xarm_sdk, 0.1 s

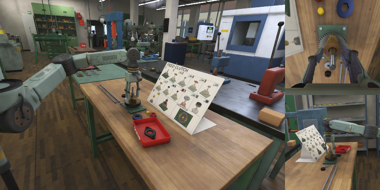R 771 173 946, 0 0 -100, -100 -6 0, 55. Base. Camera 406 -575 1304, 46 80 -39, 87 -49 4
arm.set_servo_cartesian([770.7, 173.3, 946.0, -180.0, -0.1, -86.4])
arm.set_gripper_position(388)
base.move(0.0, 0.0, 0.0)

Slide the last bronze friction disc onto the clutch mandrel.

arm.set_gripper_position(482)
base.move(-0.2, 0.2, 0.0)
